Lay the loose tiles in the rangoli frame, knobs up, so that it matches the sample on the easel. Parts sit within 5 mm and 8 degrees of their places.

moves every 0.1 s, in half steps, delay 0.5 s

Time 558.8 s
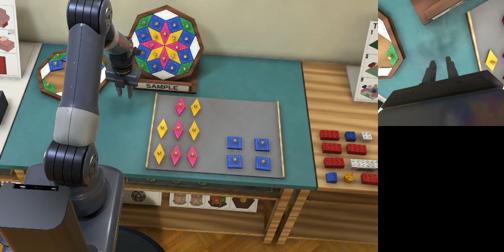C552 R448808522500600500598501478027e439680473

R595500447499494499500
R596502449499494499500
R599500449499494499500
R593498451500492500500
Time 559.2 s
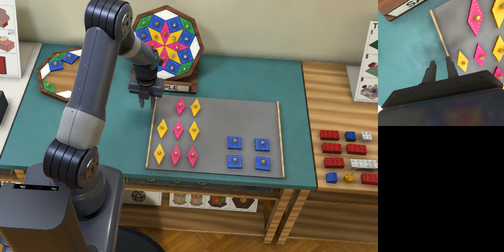C552 R471809508499600500599501484027e452678468

R596498452501492499500
R602498452500494497500
R603498451499494499500
R598500450500494500500
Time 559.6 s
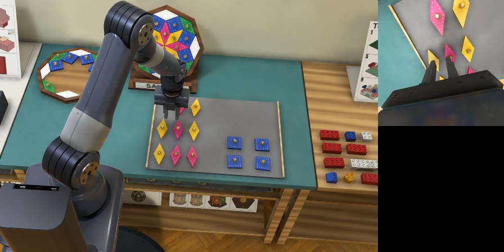C552 R492809497499600500599501489027e464679461

R598500450500494500500
R595500453499494499500
R596498454500494497500
R598498453500492497500
